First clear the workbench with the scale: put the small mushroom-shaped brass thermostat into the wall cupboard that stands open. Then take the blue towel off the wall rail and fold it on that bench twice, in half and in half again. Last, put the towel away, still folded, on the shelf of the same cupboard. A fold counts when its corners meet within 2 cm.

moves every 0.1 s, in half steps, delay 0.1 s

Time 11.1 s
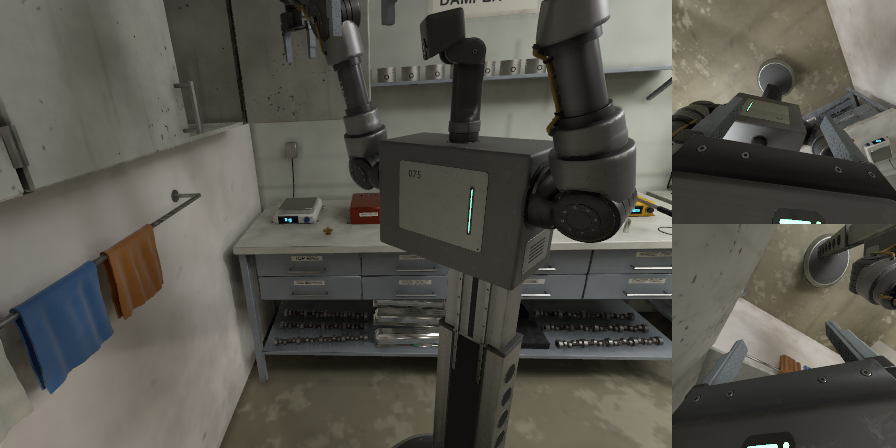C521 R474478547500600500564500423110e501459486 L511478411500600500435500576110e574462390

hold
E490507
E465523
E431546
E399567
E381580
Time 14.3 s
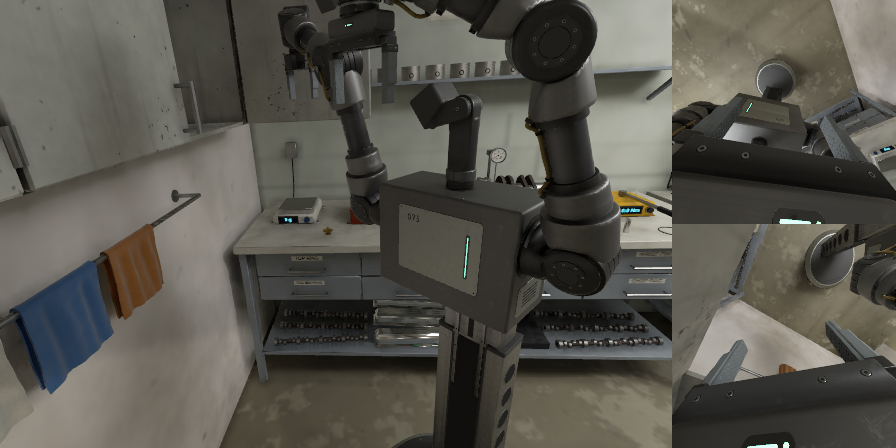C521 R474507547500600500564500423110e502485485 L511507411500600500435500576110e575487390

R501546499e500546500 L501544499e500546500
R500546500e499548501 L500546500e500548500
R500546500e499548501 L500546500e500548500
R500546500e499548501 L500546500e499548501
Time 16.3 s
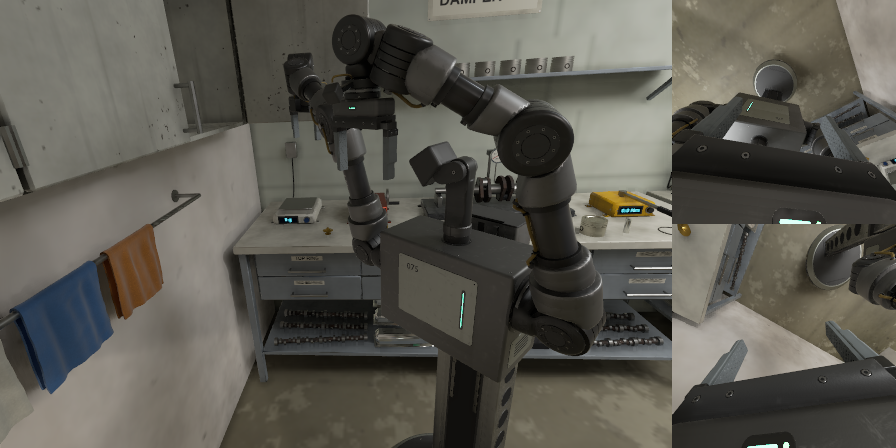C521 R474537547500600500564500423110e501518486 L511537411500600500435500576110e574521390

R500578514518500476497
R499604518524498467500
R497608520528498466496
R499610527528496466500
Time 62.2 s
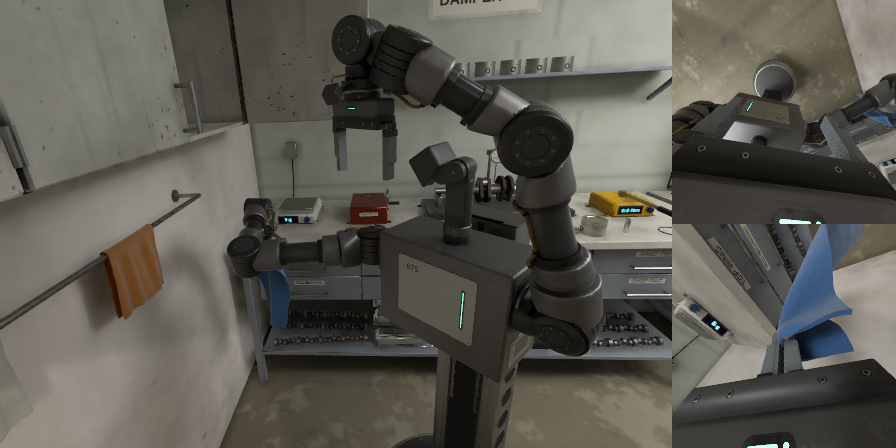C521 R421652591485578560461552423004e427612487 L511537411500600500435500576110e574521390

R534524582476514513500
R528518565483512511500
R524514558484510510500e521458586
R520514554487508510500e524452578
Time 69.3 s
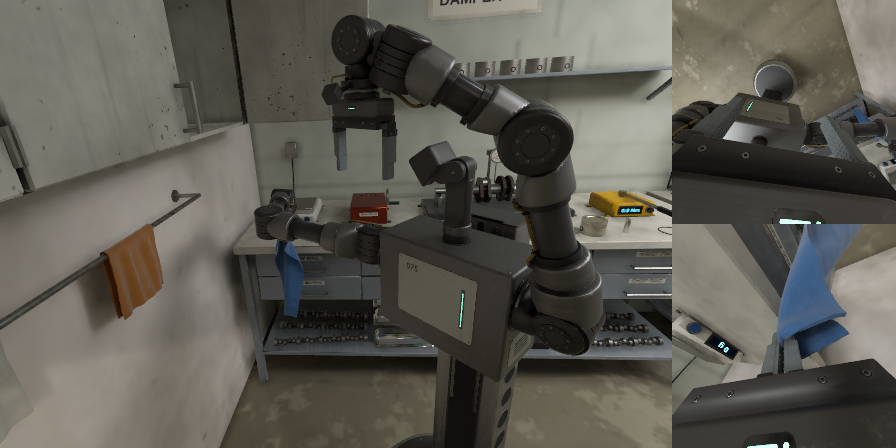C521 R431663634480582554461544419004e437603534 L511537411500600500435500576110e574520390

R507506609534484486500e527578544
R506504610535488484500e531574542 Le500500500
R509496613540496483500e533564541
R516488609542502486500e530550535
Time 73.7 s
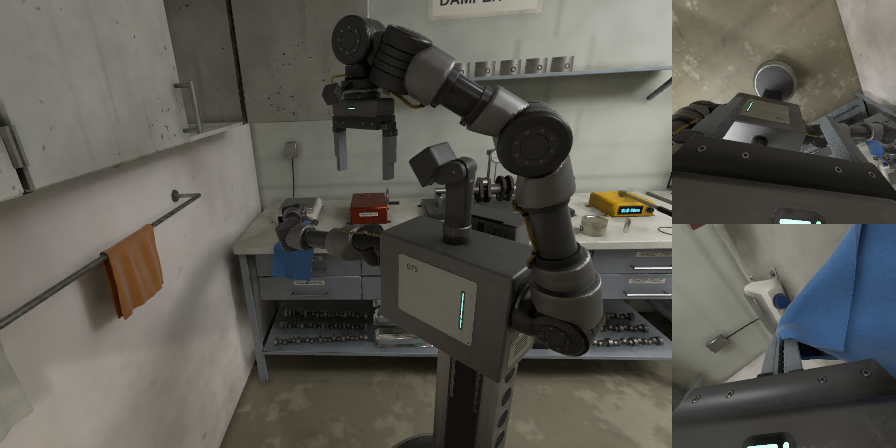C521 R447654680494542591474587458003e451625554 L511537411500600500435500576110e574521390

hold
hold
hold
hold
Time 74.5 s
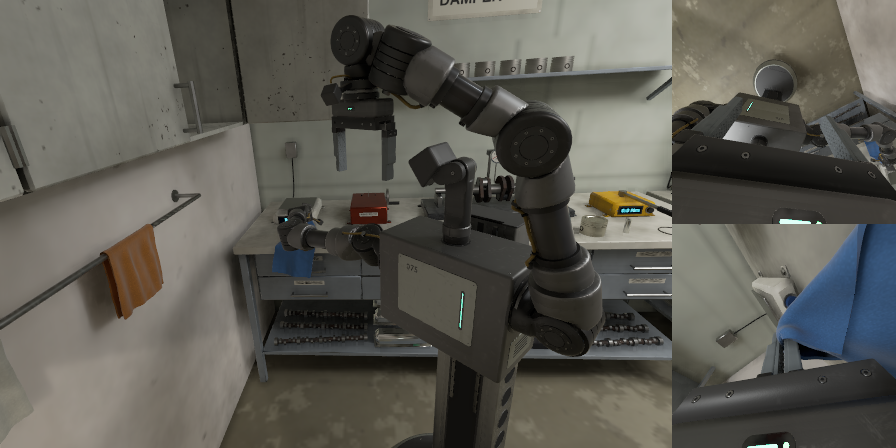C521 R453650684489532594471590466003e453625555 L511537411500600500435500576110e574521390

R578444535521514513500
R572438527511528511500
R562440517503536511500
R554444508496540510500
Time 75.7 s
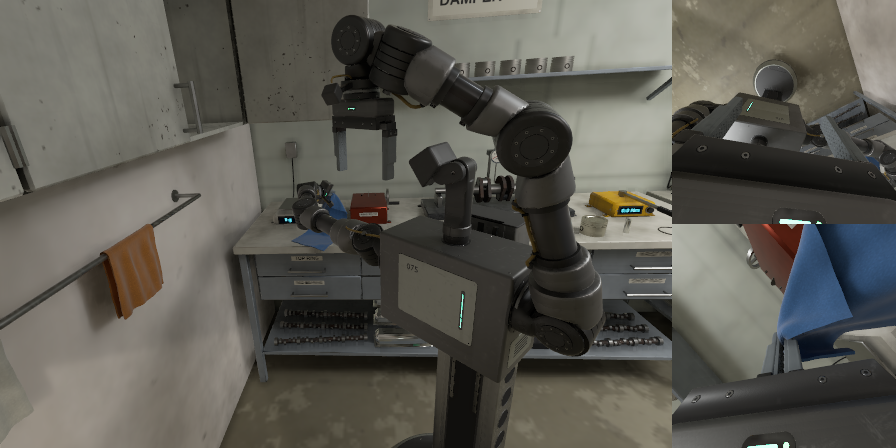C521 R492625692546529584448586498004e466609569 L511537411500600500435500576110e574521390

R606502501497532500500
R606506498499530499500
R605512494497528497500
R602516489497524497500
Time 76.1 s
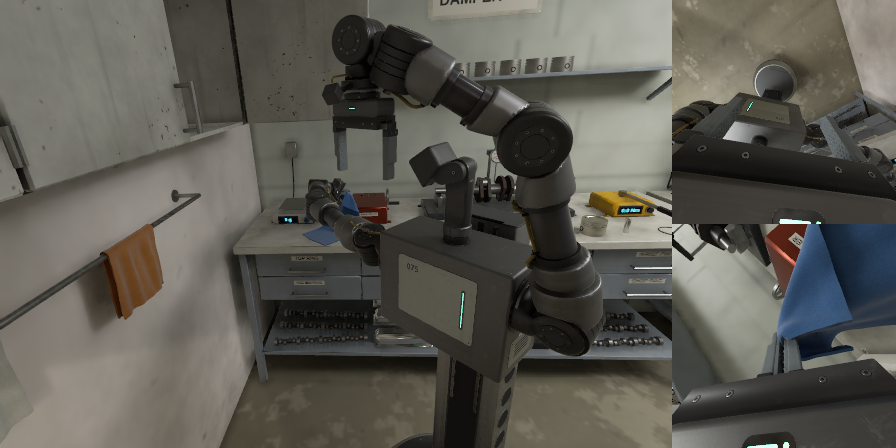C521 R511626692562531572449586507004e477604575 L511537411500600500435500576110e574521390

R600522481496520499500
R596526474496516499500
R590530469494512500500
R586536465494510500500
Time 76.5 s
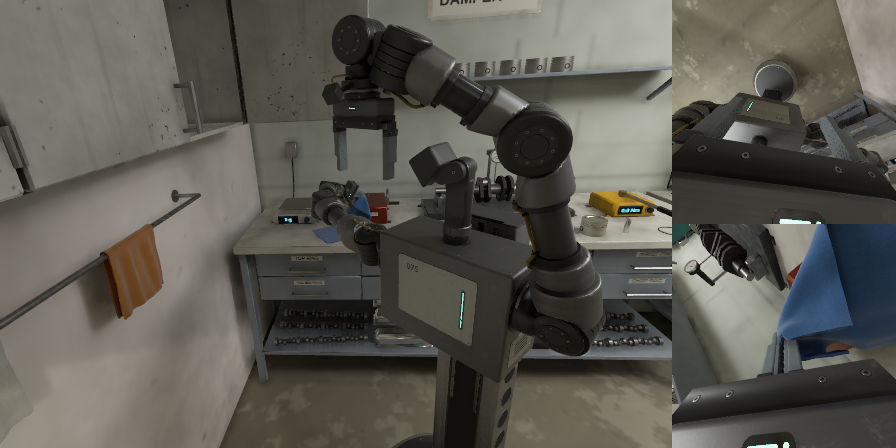C521 R530631689571532563451587510004e482605578 L511537411500600500435500576110e574521390

R585538460494508500500
R583542459494506500500
R582540457493504501500
R582542457493504501500
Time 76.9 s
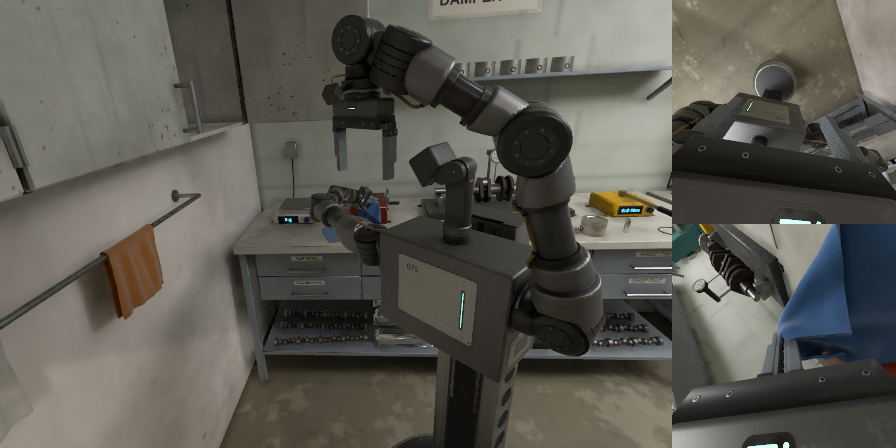C521 R546638682573535558451587509004e481607578 L511537411500600500435500576110e574521390

R579542457493502504500
R579546457494500506500
R575548456494498508500
R573550455497496511500
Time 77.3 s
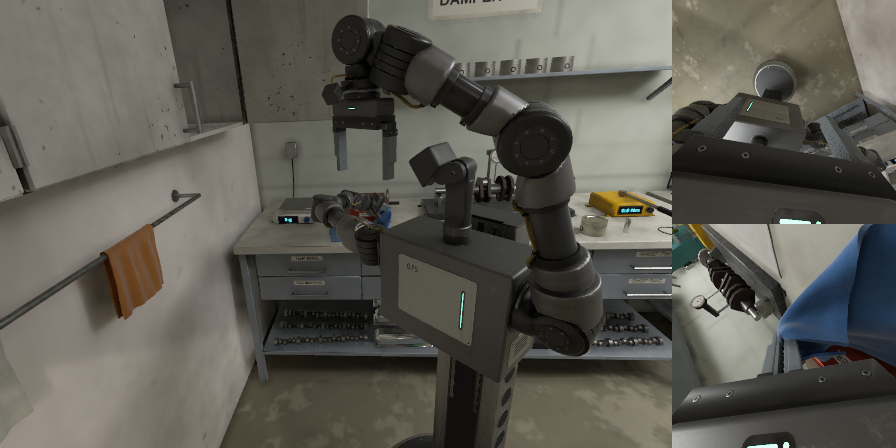C521 R562647674573540556449586505004e482608578 L511537411500600500435500576110e574521390

R571552455496494516500
R569554453497492517500
R566554453497490520500
R562552455499490518500e542490514
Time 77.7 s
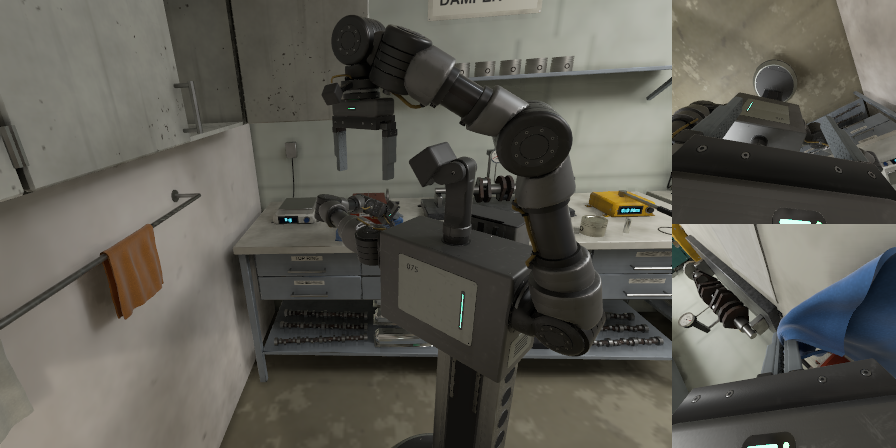C521 R575657665566548558441581501004e486609580 L511537411500600500435500576110e574521390

R542534469499494513500e533492513
R518514487
hold
hold
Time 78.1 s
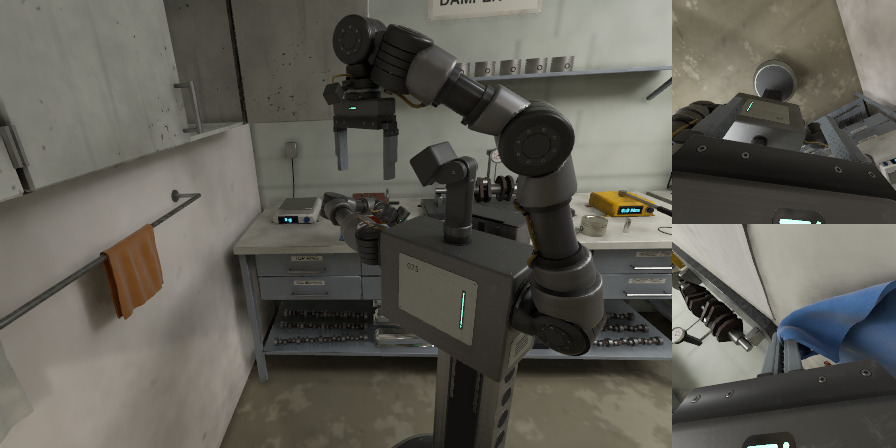C521 R582663661560552560436577498004e492608582 L511537411500600500435500576110e574521390

hold
R501498499500498503500
hold
R503500500499500504500
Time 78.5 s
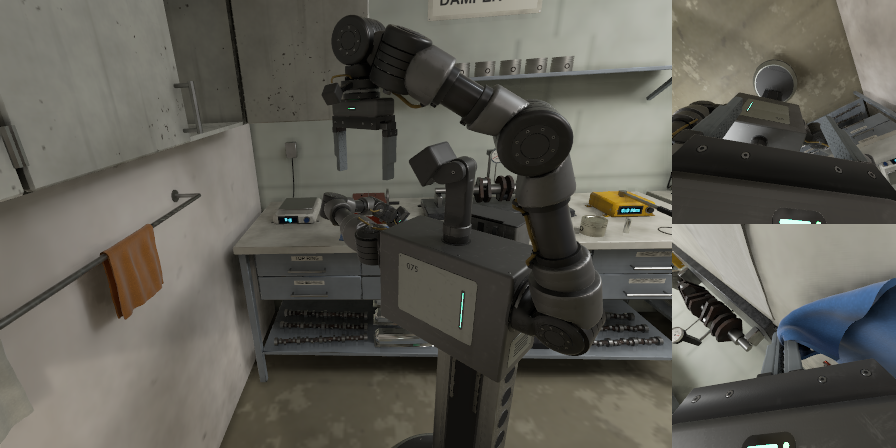C521 R582663660560553560435576498004e492608582 L511537411500600500435500576110e574521390

R504512501493504513500
R508522503487508524500
R513530501484510533500
R514530500482510535500e574486517
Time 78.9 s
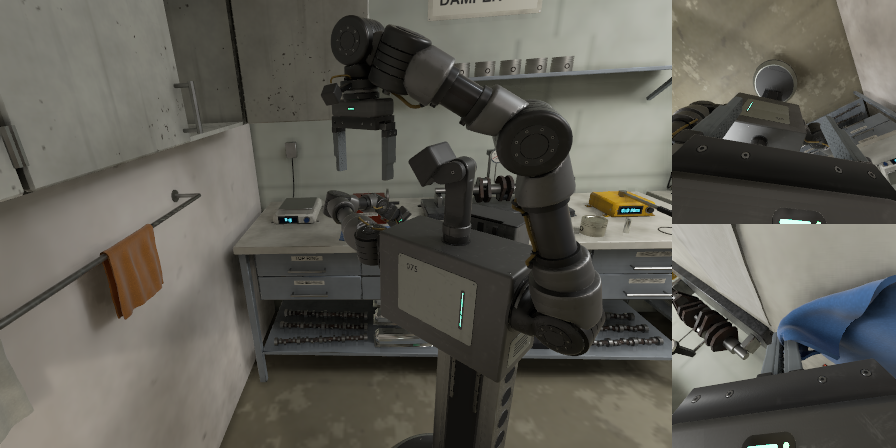C521 R583665661556561555428570496004e495607583 L511537411500600500435500576110e574521390

R513530499483510537500
R510528499483508534516
R506518500489506523500
hold
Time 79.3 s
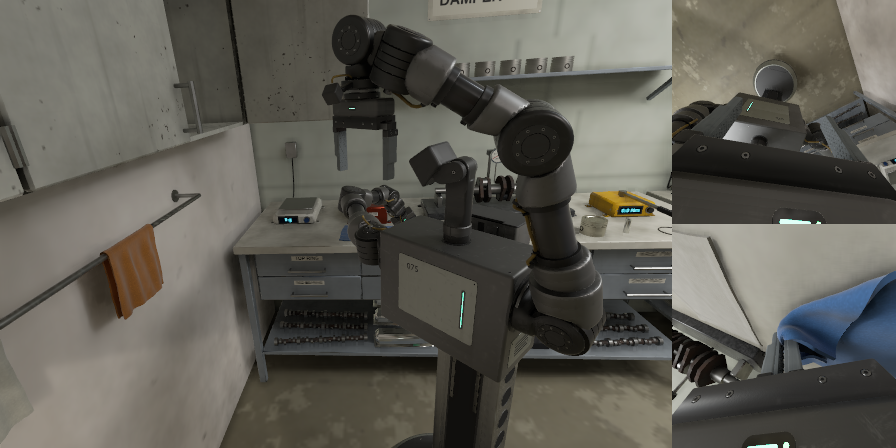C521 R585671661544578545415552495004e510604586 L511537411500600500435500576110e574521390

hold
hold
R499500499
hold
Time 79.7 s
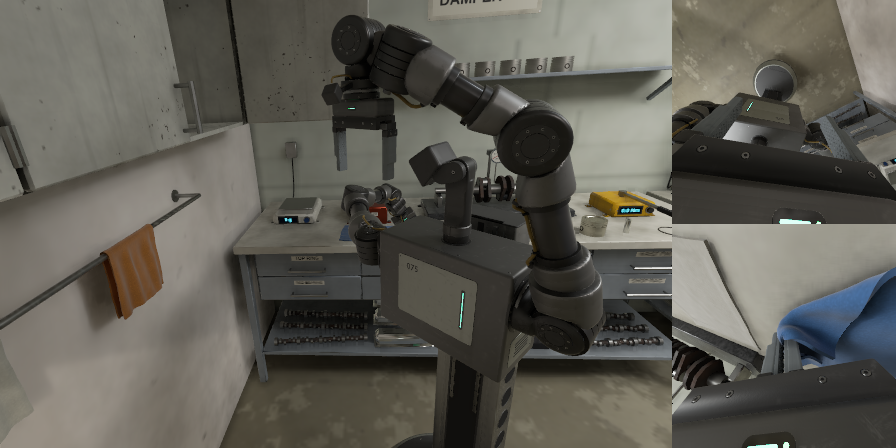C521 R585671661543579543414550494005e513603586 L511537411500600500435500576110e574521390

hold
R506498500
R524494499
R542486497
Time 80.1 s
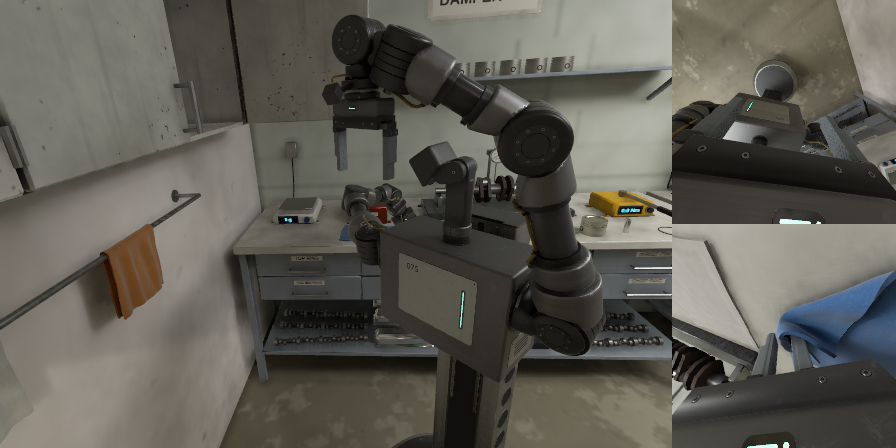C521 R585671661543579543413550494020e513603586 L511537411500600500435500576110e574521390

R548472497
R534456500500502500497
R499446504500506500500
R459448510500510500500
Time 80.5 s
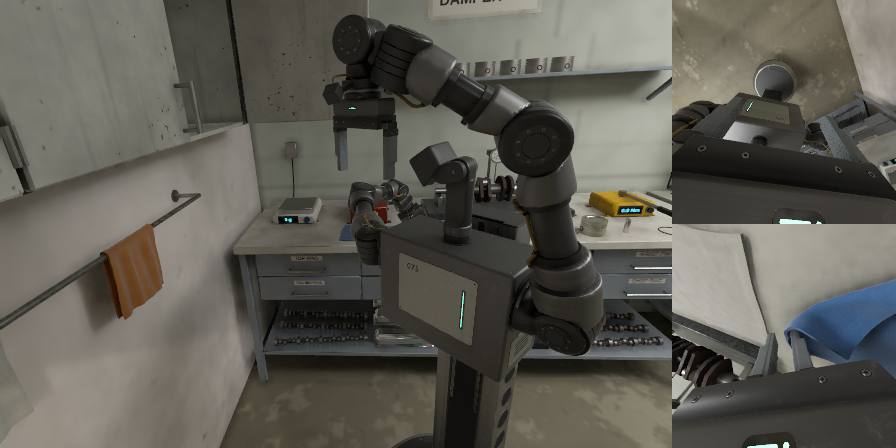C521 R593665661543579543413550495020e520601587 L511537411500600500435500576110e574521390

R426468517500510497494
R410490520500510497491
R405504521500508497500
R405506521500510497495
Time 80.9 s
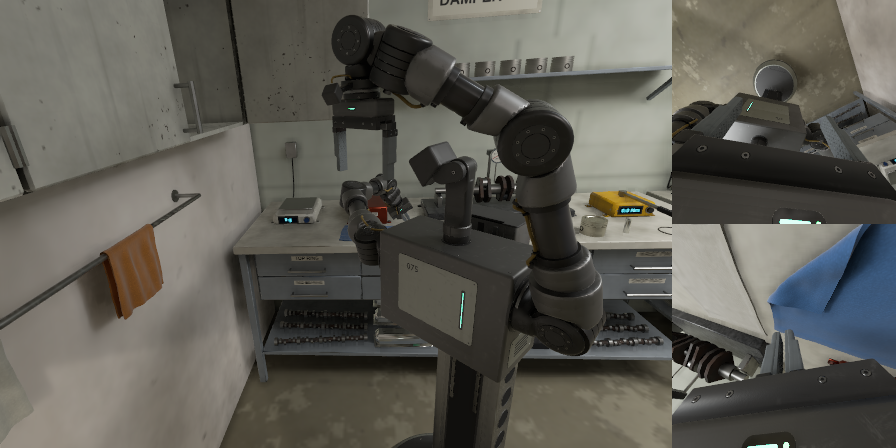C521 R579660664547579540414551501005e511599586 L511537411500600500435500576110e574521390

R404506520500510497500
R410506517500508497500
R441504511
R473502504
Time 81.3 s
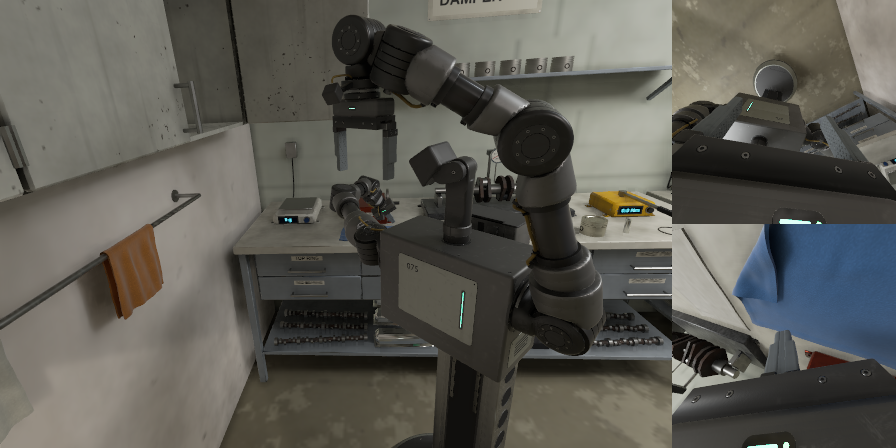C521 R562661667551578538415552506000e501601584 L511537411500600500435500576110e574521390

hold
hold
hold
hold
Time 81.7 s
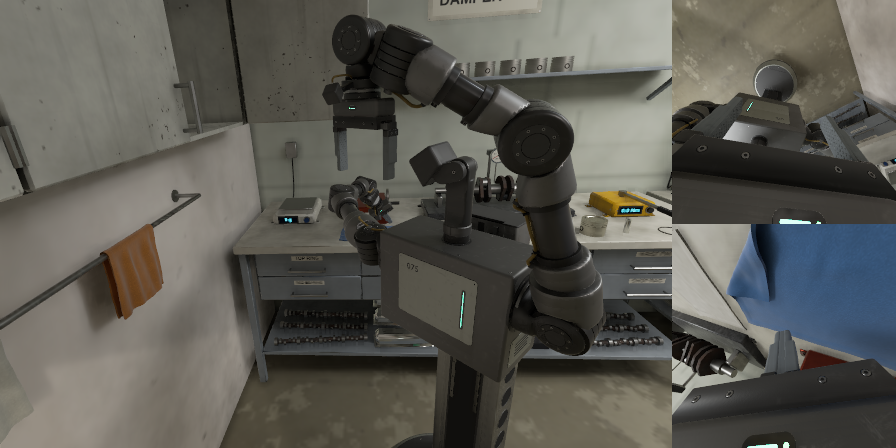C521 R560661668551578537415552506000e499601584 L511537411500600500435500576110e574521390

hold
R497500500
hold
hold
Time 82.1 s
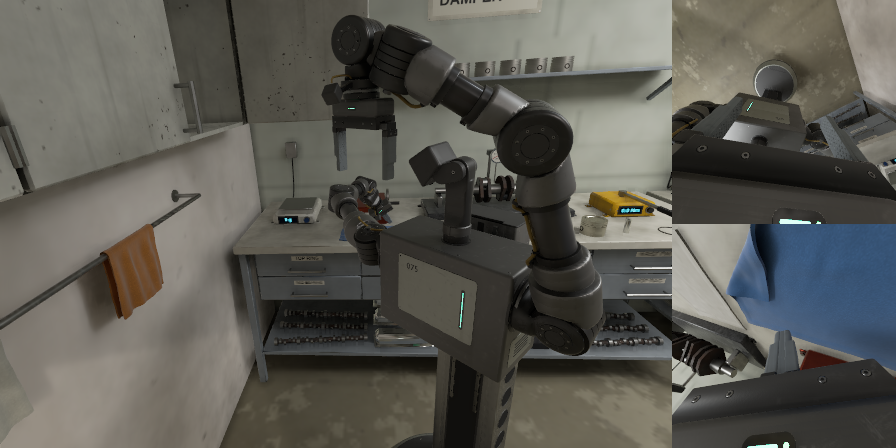C521 R560661668551578537415552506000e499601584 L511537411500600500435500576110e574521390

hold
R514524494499516496500e510506504
R527550487499528493500
R531564483497530492500
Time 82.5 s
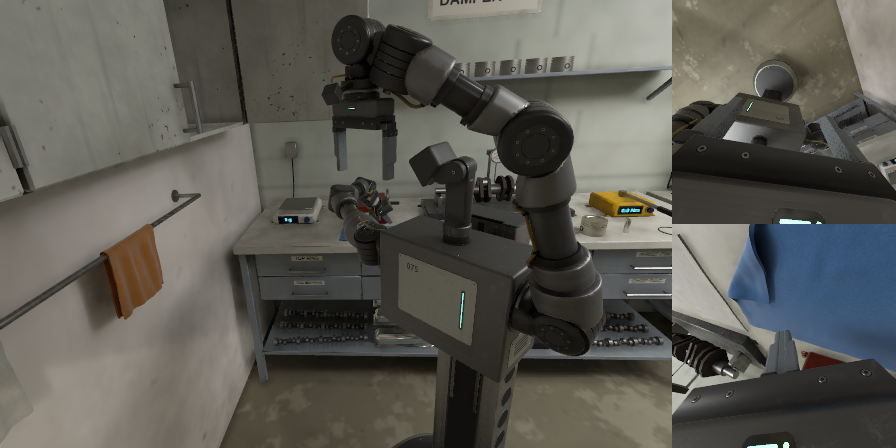C521 R561664667554577534416554510000e500602584 L511537410500600500435500576110e574521390

R525556483499522493500
R530536479500518494500
R535516470500514497500
R542502466500514500500
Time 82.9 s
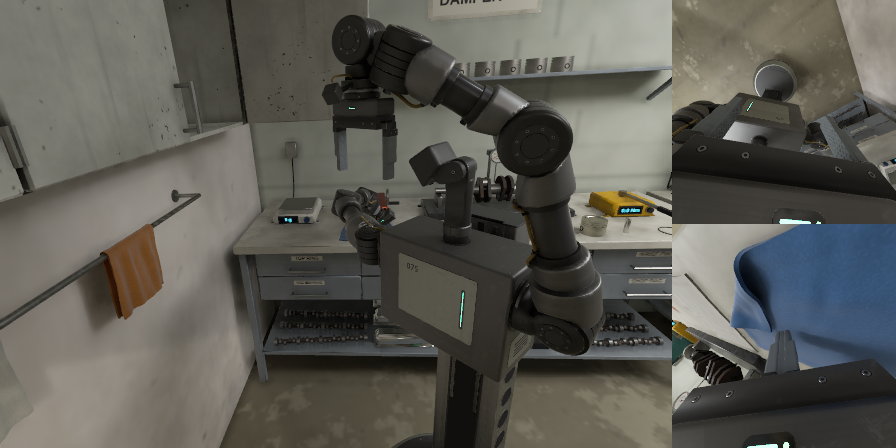C521 R567673663561575525421557522000e503607585 L511537411500600500435500576110e574521390

R544500465500512500500
R545498466500514500500
R544498465500512500500
R542496460500512500500
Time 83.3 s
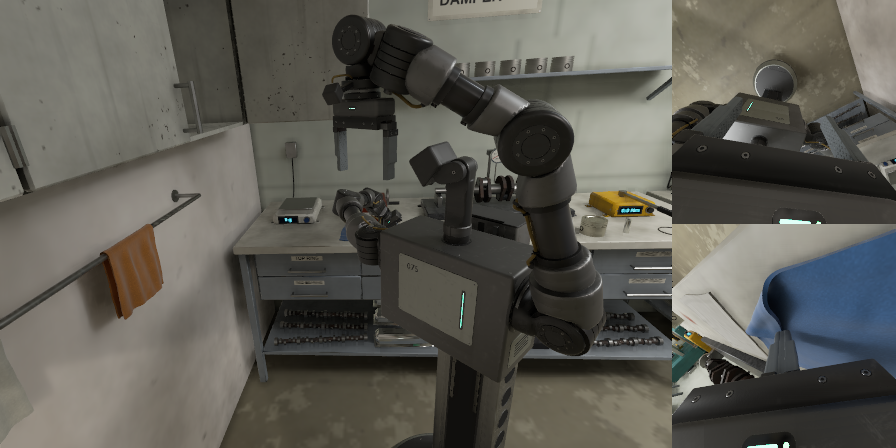C521 R575673657563575519423557529000e504607585 L511537411500600500435500576110e574521390

R538496456500512500500
R538494453500512500500
R538494453501512501500
R540494452501510501500e496486499
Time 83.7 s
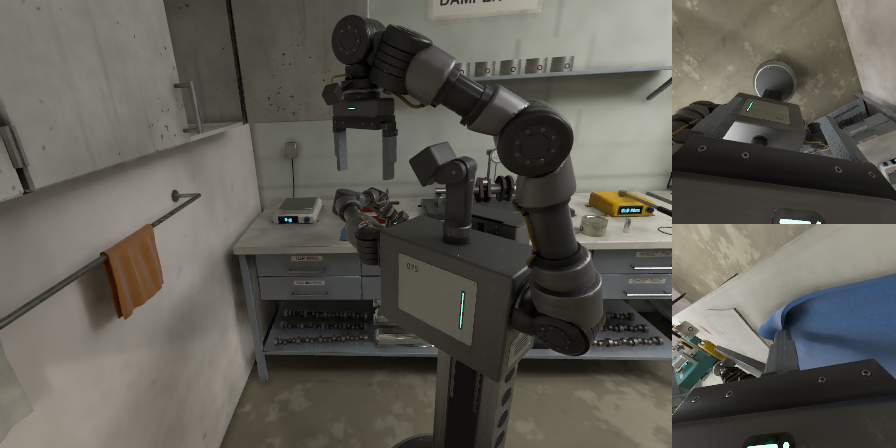C521 R583673649564575515426557535000e504606585 L511537411500600500435500576110e574521390

R535492453501510501500
R532482456500508503500
R527468462500506503500
R514446475501502504500
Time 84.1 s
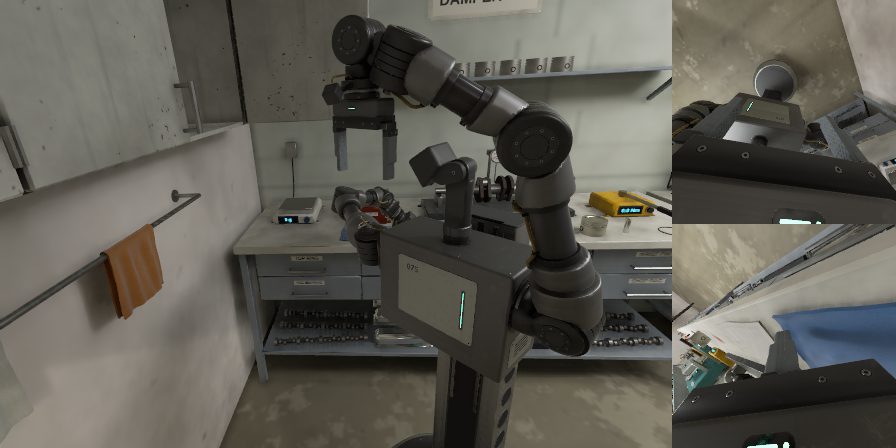C521 R589670640564576512427556540000e503604585 L511537411500600500435500576110e574521390

R501432487503498506500
R496446496
R497476497
hold
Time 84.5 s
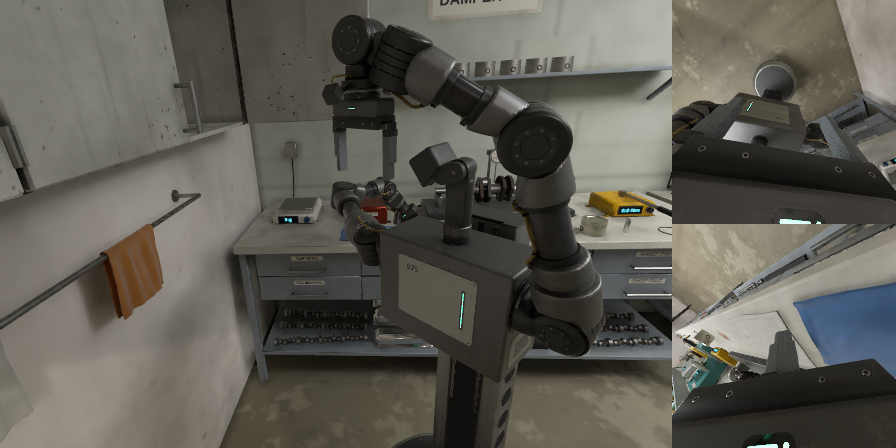C521 R590660638562577513425553540000e502599584 L511537411500600500435500576110e574521390

hold
hold
hold
hold
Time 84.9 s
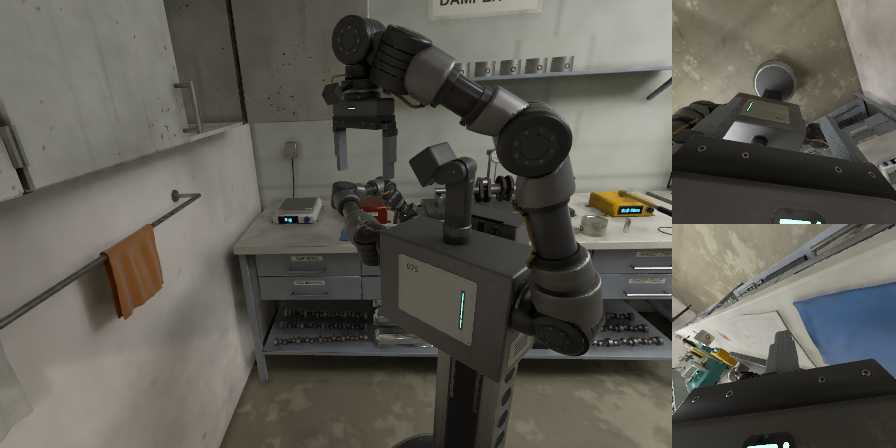C521 R590660638562578513425553540000e502599584 L511537411500600500435500576110e574521390

R501500499
hold
hold
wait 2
R458498520503494506510
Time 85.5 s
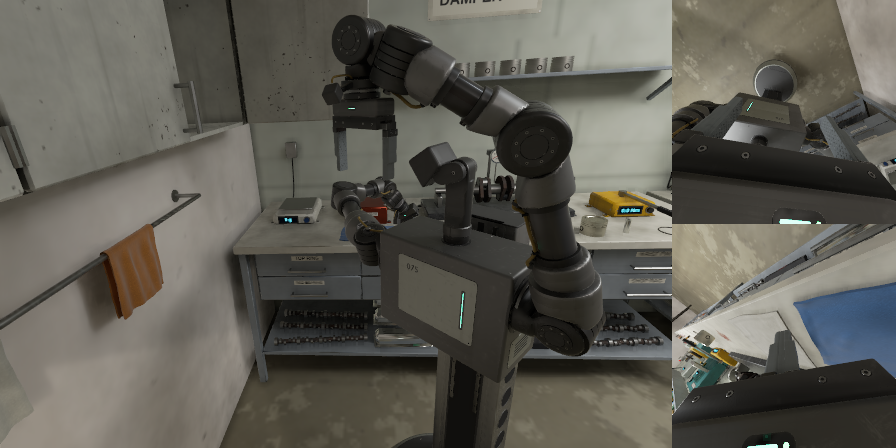C521 R590660638562578513425553540000e502599584 L511537411500600500435500576110e574521390

R414496541506490514514
R381496557507486518500
R380494555507486518519
R380496555506486520500
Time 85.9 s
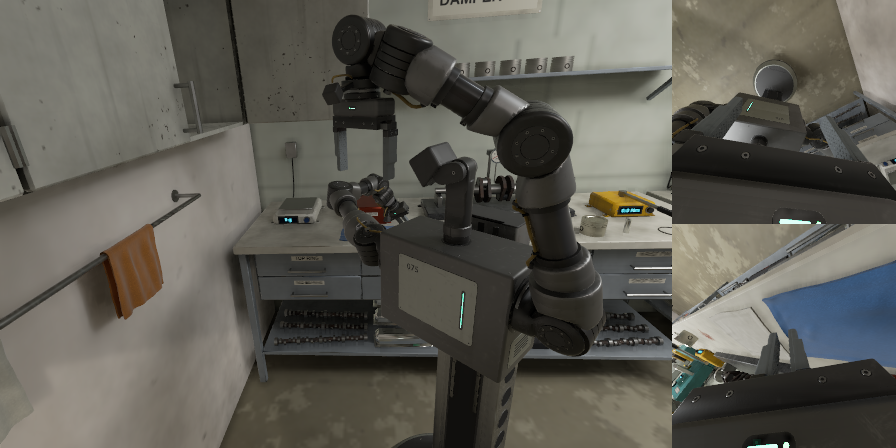C521 R574660645554582519419545536020e498598583 L511537411500600500435500576110e574521390

R381498554506486520507e482486493
R383500552506486520500e486488494
R380502553506486520505e490492496
R377504553506488520500e494498497
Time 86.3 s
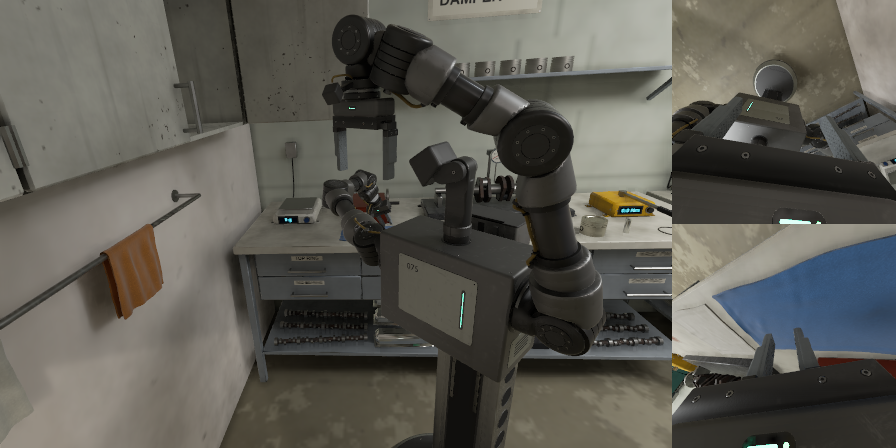C521 R552659655542587527411534530033e494596582 L511537411500600500435500576110e574521390

R377510550506488520505e506502503
R378514548504488518500
R380518547503488520505
R378522548503488520500
